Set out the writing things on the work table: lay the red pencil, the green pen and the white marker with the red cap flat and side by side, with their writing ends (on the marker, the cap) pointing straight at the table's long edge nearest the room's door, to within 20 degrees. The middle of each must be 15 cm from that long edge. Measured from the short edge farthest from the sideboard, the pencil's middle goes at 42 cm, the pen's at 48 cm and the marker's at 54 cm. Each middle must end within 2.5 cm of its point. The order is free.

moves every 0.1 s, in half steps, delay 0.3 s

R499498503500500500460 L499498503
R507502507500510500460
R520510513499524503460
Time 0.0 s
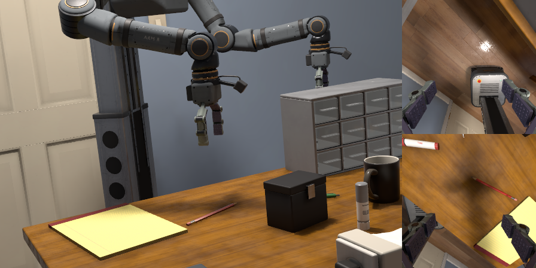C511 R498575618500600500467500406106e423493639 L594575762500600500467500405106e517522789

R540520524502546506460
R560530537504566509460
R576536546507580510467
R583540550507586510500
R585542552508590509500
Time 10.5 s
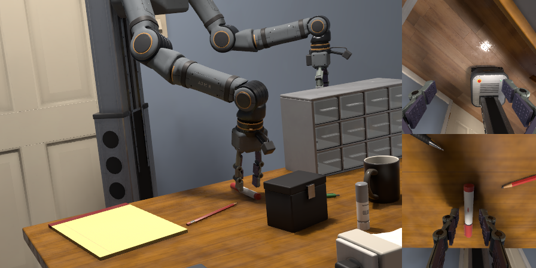C511 R518604627491597521408500460036e463518660 L594575762500600500467500405106e517522789

R438492421483592499500
R437498419481592500500
R438498421482592502500
R441498424483588504500
R444498429484584505500
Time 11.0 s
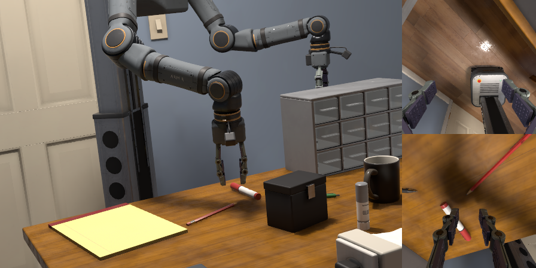C511 R508599614501599513400499510036e446515653 L593575762500600500467500405106e517522789

R453502440487572506500
R464506452490556507500
R476506470493536504500
hold
hold
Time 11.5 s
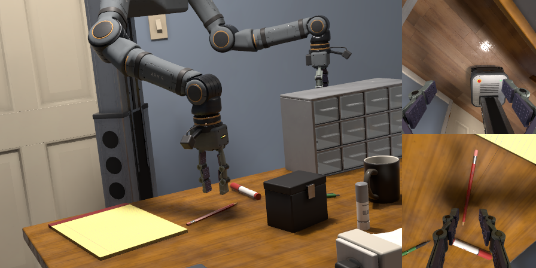C511 R497599600502600503421500561036e439510648 L594575762500600500467500405106e517522789

hold
hold
R500516500
R502536499
R501552502
R501552502
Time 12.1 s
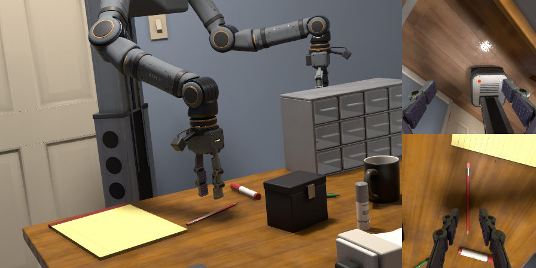C511 R495600597500600500429500570036e439510647 L594575762500600500467500405106e517522789

R501544504
R499532503
hold
R498508504
hold
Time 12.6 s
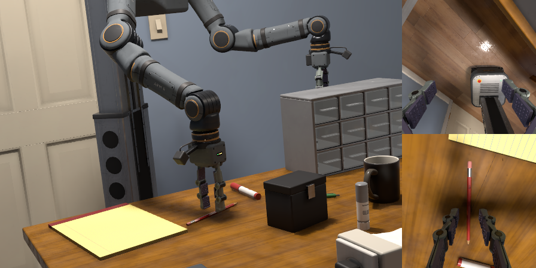C511 R495609597500600501429500570036e447513650 L594575762500600500467500405106e517522789

hold
hold
R499498503500500500490
R499498503500500500490
R499498503500500500490
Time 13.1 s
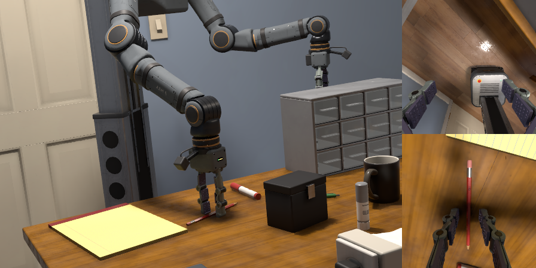C511 R495611597500600500429500570036e449513650 L594575762500600500467500405106e517522789

R497498502500500500490
R497498502500500500490
R497498502500500500479
hold
R499498503
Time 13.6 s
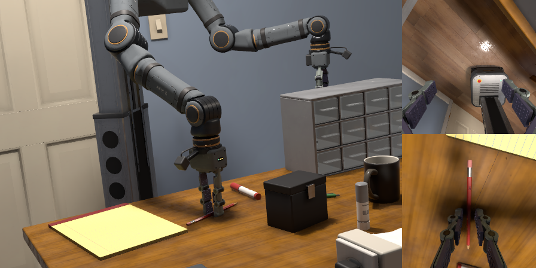C511 R495611597500600500429500570017e449513650 L594575762500600500467500405106e517522789

hold
hold
R499494503
R498474501
R497450502500498500500
R495430511500484500500
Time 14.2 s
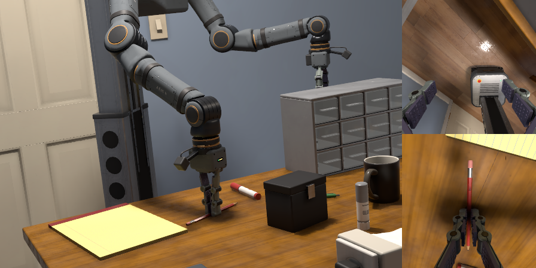C511 R495611597500600500429500570006e449514650 L594575762500600500467500405106e517522789

R492426524500466500500
R487444542500444500500
R483464554501426502500
R481484563503414501500
R481494565503408501500
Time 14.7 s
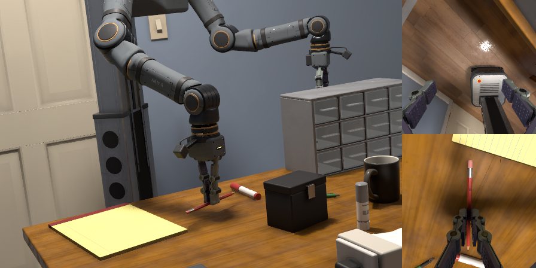C511 R495603598500600499424501566006e441511649 L594575762500600500467500405106e517522789

R481498565503406501500
R480500564500406500500
R481510563500410500500
R481522558500416500500
R485530550503430501500
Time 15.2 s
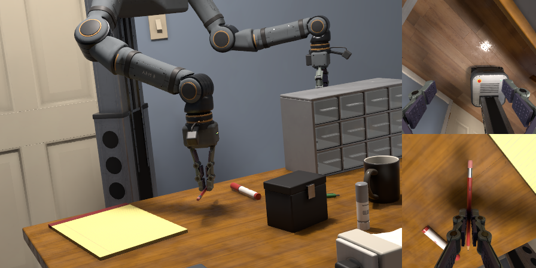C511 R492599608500600500401500517006e429508649 L594575762500600500467500405106e517522789

R488528539503446501500
R493518526500466500500
R494510513500482500500
R497502507
hold
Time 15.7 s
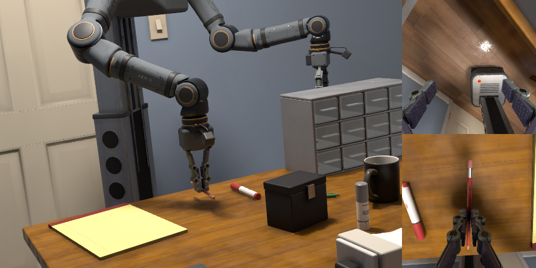C511 R489603619500600500407500464006e424510653 L594575762500600500467500405106e517522789

hold
hold
R499516503
R501532502
R499540503
R501534502
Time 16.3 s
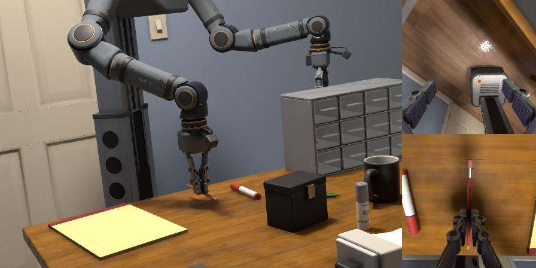C511 R489604620500600500410500457006e424511654 L594575762500600500467500405106e517522789

R498520504
hold
hold
hold
R498498501
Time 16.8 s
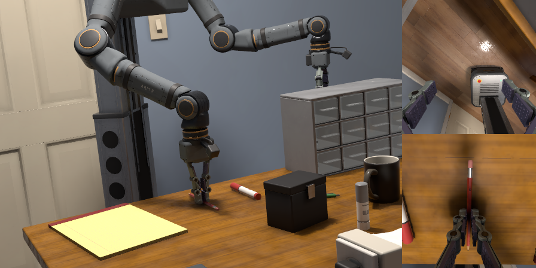C511 R489611620500600501410500457006e428515657 L594575762500600500467500405106e517522789

hold
R500498500500500500530
hold
R499498503
hold
hold
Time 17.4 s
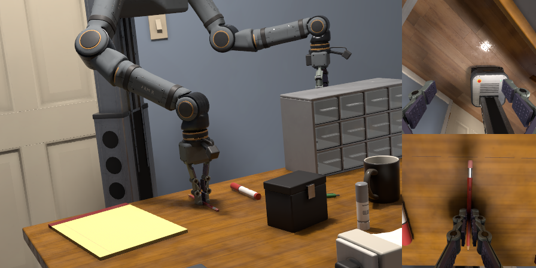C511 R489611620500600500410500457007e428515658 L594575762500600500467500405106e517522789

hold
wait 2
R498476501
R503452501499498498500
R519430497496488498500
R544424495492476496500
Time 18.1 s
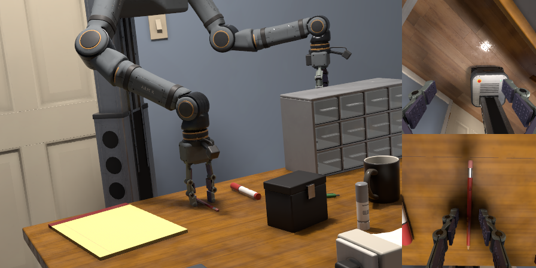C511 R489611620500600500410500457036e428515658 L594575762500600500467500405106e517522789

R575440491488460493500
R603462485486448490500
R619482484484440487500
R625490480483436485500
R625492480483434482500
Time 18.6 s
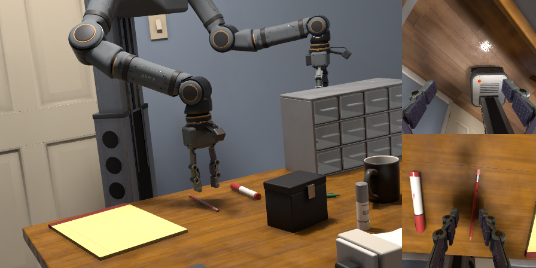C511 R494601619502600497414500448036e425511654 L593575762500600500467500405106e517522789

R627494479484434479500
R625494480486434478500
R625496480487434477500
R621494480490436478500
R614496480493440478500
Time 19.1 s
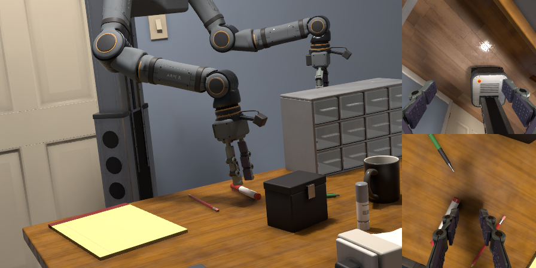C511 R517598615515598491443501418036e440518658 L594575762500600500467500405106e517522789

R596500482495450482500
R575504487496462486500
R546504494496476491500
hold
R506498501
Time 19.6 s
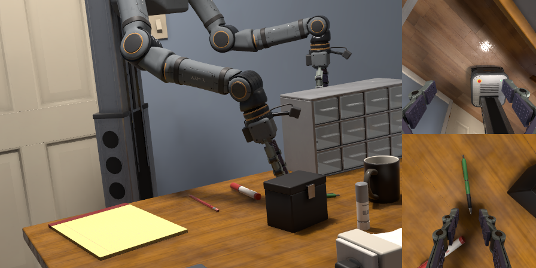C511 R540598610531595495481501402036e459518658 L594575762500600500467500405106e516522789

hold
hold
R498498501
R500502500
R504518499500498500500
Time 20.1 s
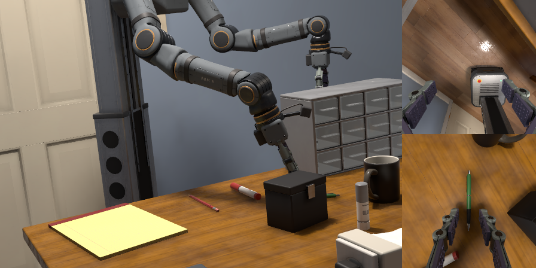C511 R546599609536593497492500400036e466516657 L594575762500600500467500405106e516522789

R508538502
R508550502
R505552504500498500500
R501542502
R499530503
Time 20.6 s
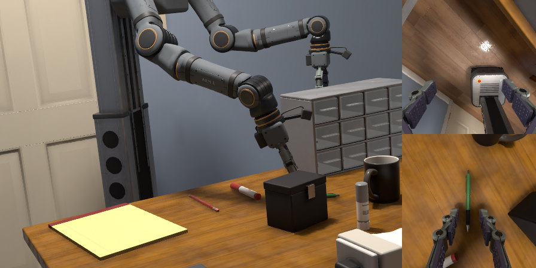C511 R547602608536593497492500400036e469516657 L594575762500600500467500405106e517522789

R498516504
hold
hold
hold
hold
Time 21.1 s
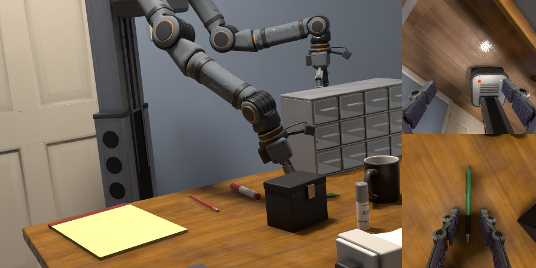C511 R548610608536593498493500400037e480511657 L594575762500600500467500405106e516522789

R496498505500500500490
R496498505500500500490
R496498505500500500490
R497500502500500500490
R497500502500500500490
R497500502500500500490
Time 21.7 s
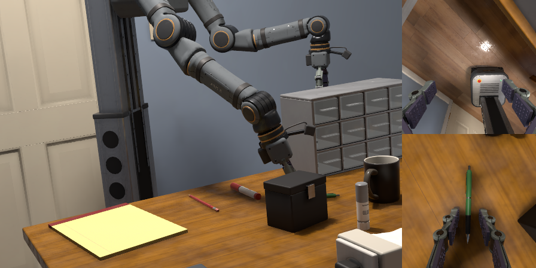C511 R548610609536593498493500400032e480511657 L594575762500600500467500405106e517522789

R497500502500500500490
R497500502500500500490
R497498502500500500491
R498498504500500500492
R498498504
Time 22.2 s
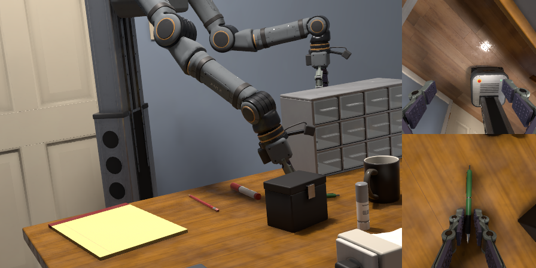C511 R548610609536593498493500400017e480510657 L594575762500600500467500405106e517522789

hold
R498494504500500500497
R498476504500500500497
R493452504500502500500
R475432509500514500500
R452424522500528500500
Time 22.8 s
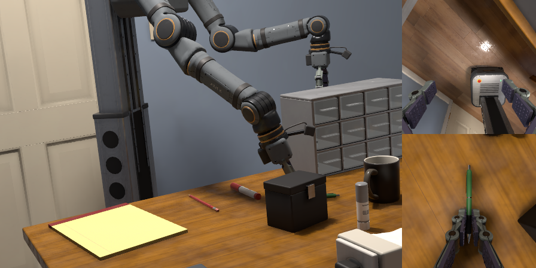C511 R548610609536593498493500400009e480510657 L594575762500600500467500405106e517522789

R418442539500546500500
R394462553499562498500
R376482563501572497500
R371492566501578497500
R367496564502580499500
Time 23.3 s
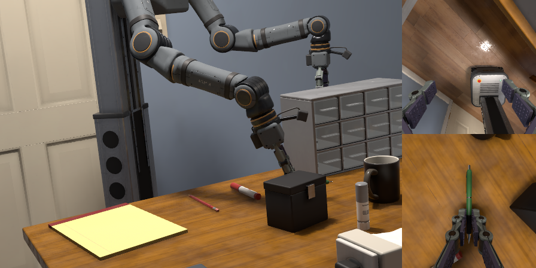C511 R543600610535593493482500402009e460519659 L594575762500600500467500405106e516522789

R369500563502580499500
R374510559502578499500
R382522556500574500500
R398530548500564500500
R417530538500552500500
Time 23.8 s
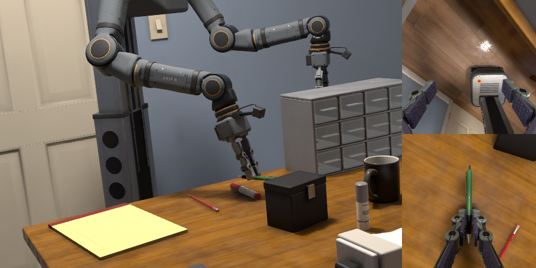C511 R519598623528593477437500423009e431520665 L594575762500600500467500405106e517522789

R444520525500534500500
hold
hold
R495500503
hold
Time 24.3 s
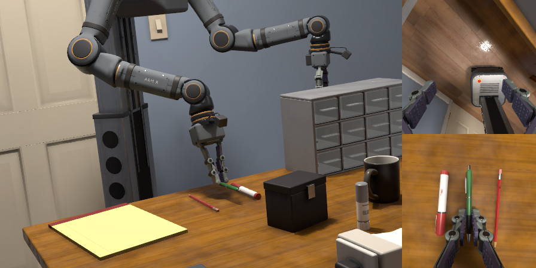C511 R500603631517593468411500454009e419519673 L594575762500600500467500405106e517522789

hold
R499516503
R499534503
R499542503
R499536503
R499520503
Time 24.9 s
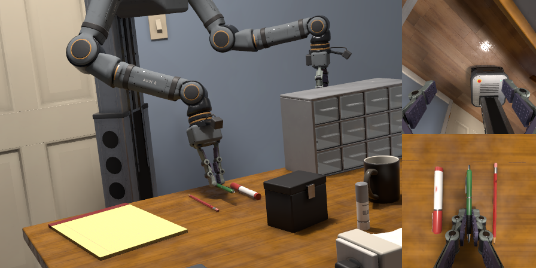C511 R498604632516593467410500457009e418519674 L594575762500600500467500405106e517522789

hold
R497502502
hold
hold
hold
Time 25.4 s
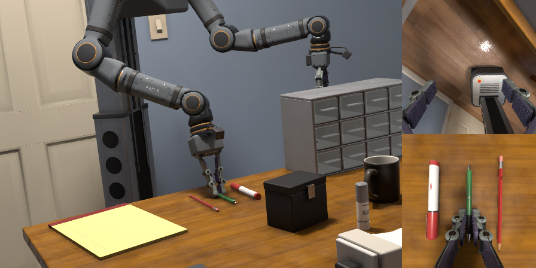C511 R499611632516593467410500457009e421521676 L594575762500600500467500405106e517522789

hold
R498500501500500500527
hold
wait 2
R498500501
hold
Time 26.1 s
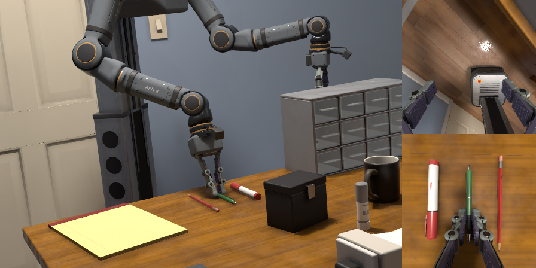C511 R499611632516593467410500457013e421521676 L594575762500600500467500405106e517522789

hold
hold
R500476500
R499454498501500502500
R501432490507500503500
R500424481514500507500
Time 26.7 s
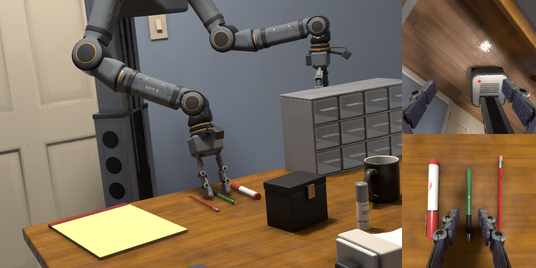C511 R498611632516593467410500457036e421521676 L594575762500600500467500405106e517522789

R499426465525500512500
R498428453533500517500
R500426445538500518500
R500420442539500520500
R499424451535500517500
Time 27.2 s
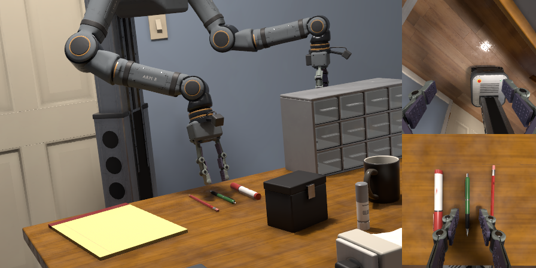C511 R498600630513595473410500457036e418516667 L594575762500600500467500405106e517522789

R499436462528500513500
R499458477517500508500
hold
R498490497
R498494501
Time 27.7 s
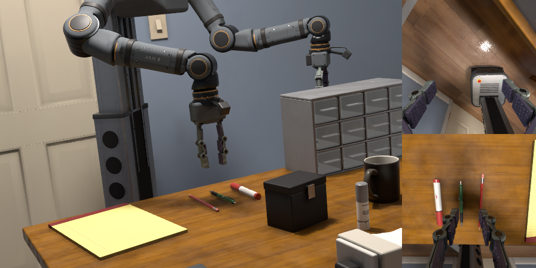C511 R498587620502600496410500457036e423504647 L594575762500600500467500405106e517522789

hold
hold
hold
hold
hold
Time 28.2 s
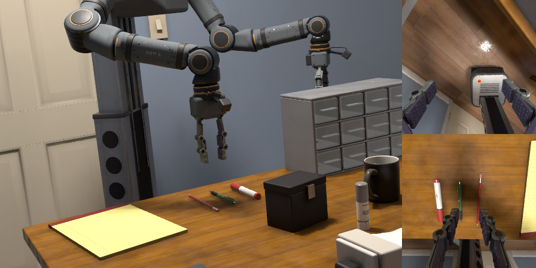C511 R498584618500600500410500457036e425502645 L594575762500600500467500405106e517522789

hold
hold
hold
hold
hold
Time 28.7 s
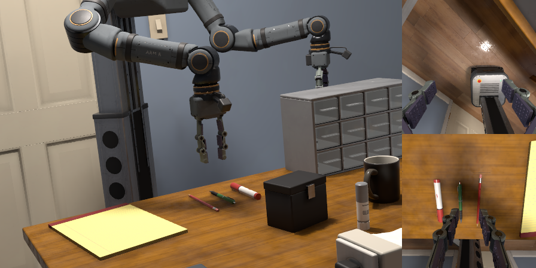C511 R498584618500600500410500457036e425502645 L594575762500600500467500405106e517522789

hold
hold
hold
hold
hold
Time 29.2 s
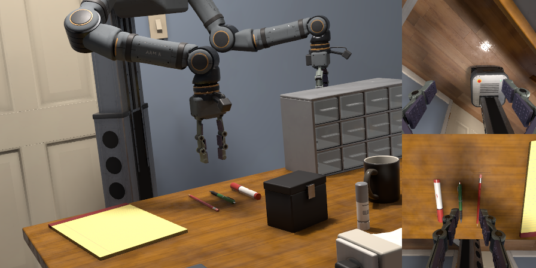C511 R498584618500600500410500457036e425502645 L594575762500600500467500405106e517522789

done
